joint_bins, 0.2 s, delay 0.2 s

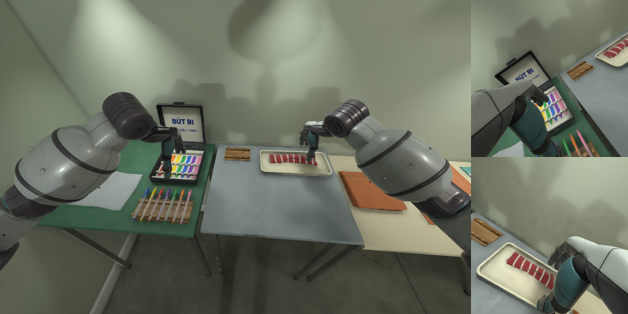R joints 65 46 -40 108 38 -81 41, 757 -250 145, -1 -1 -100, 100 1 -1, 76, tips 21 10 153, 30 106 154, 5 106 154. L joints 56 51 -28 126 46 -97 45, 616 256 183, -14 -1 -99, -99 0 14, 119, tips 22 14 152, 30 -129 154, 6 -130 155. Torso joints 478. Base. Camera 198 6 642, 70 5 -71, 7 -100 0

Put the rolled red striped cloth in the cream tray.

124 138 133 143 138 119 134 234 128 122 128 128 133 128 128 134 128 128 128 128 128 128 128 128 255 128 128 128 128 128 128 128 128 128 128 128 128 128
